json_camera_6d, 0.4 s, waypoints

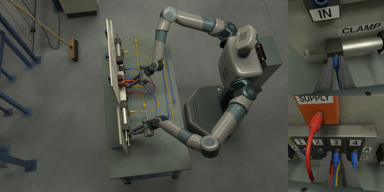R -101 -88 1868, -73 45 52, -10 -82 56, 22. L -66 248 1771, -67 35 65, -11 -92 38, 14. Base. Camera 2715, -4 -38 -93
{"right": {"position": [-0.101, -0.088, 1.868], "rotation": [-0.678, -0.352, -0.646, -0.104, -0.823, 0.558], "gripper": 0.022}, "left": {"position": [-0.066, 0.248, 1.771], "rotation": [-0.733, -0.183, -0.655, -0.110, -0.919, 0.379], "gripper": 0.014}, "base": [0.000, 0.000, 0.000]}

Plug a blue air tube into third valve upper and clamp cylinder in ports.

{"right": {"position": [-0.097, -0.088, 1.870], "rotation": [-0.679, -0.352, -0.644, -0.103, -0.823, 0.558], "gripper": 0.022}, "left": {"position": [-0.074, 0.249, 1.771], "rotation": [-0.721, -0.191, -0.667, -0.108, -0.919, 0.379], "gripper": 0.000}, "base": [0.000, 0.000, 0.000]}
